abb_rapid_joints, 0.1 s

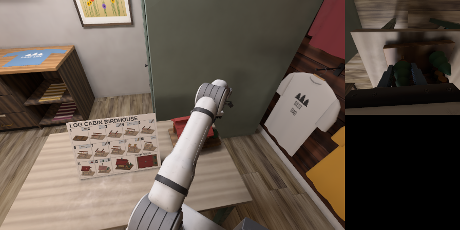R joints 87 65 58 11 67 43, 136 -669 76, 17 18 -97, -71 70 0, 40. Torso joints 615. Base. Head -59 42. Camera -34 78 793, 38 -64 -67, -86 -51 0
MoveAbsJ [86.9,64.7,58.1,11.3,67.4,42.6], vmax, fine, tool0;
g_MoveTo 40.2;
Set_torso [614.5];
Set_base [0.0,0.0,0.0];
Set_head [-59.3,42.1];

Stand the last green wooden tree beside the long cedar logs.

MoveAbsJ [86.9,65.3,58.2,11.4,66.5,42.4], vmax, fine, tool0;
g_MoveTo 30.7;
Set_base [-0.2,0.0,0.0];
